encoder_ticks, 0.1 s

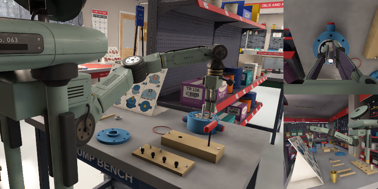R joints -10 114 91 60 -112 -101 -141, 798 -234 115, 0 0 -100, -100 1 0, 11. Torso joints 594. Base. Camera -161 -561 399, 78 58 -24, 61 -79 3
1937,3349,3086,2729,776,899,440,11,594,0,0,2048

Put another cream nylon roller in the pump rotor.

1935,3346,3086,2735,778,903,436,0,594,0,0,2048
